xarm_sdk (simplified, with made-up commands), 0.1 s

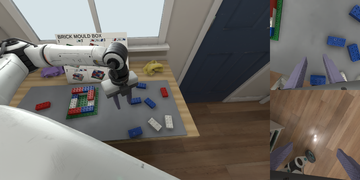R 271 -500 121, 0 0 -100, -71 -71 0, 128. L 364 178 101, 0 0 -100, 79 -61 0, 45. Base. Head 22 51. Camera 140 29 530, 58 24 -78, 38 -93 0
right.set_servo_cartesian([271.2, -499.6, 121.0, 180.0, -0.2, -44.9])
right.set_gripper_position(850)
left.set_servo_cartesian([363.8, 177.9, 100.7, 180.0, -0.3, 52.2])
left.set_gripper_position(302)
base.move(0.0, 0.0, 0.0)
head.move(22.0, 51.0)

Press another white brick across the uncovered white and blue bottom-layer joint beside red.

right.set_servo_cartesian([271.2, -499.7, 120.7, 180.0, -0.1, -44.9])
left.set_servo_cartesian([361.2, 120.7, 101.7, 180.3, 0.1, 57.7])
base.move(-0.1, 0.0, 0.0)
head.move(21.9, 51.0)
